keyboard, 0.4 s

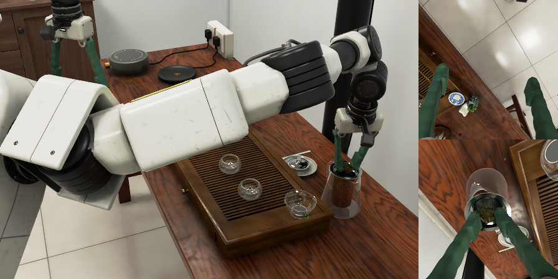R 333 691 1002, -2 99 17, -99 0 -11, 23. L -319 493 1068, 0 100 0, -92 0 40, 124. Camera 830, -1 52 85, 100 1 0

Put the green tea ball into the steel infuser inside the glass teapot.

R> a1 f5 z15
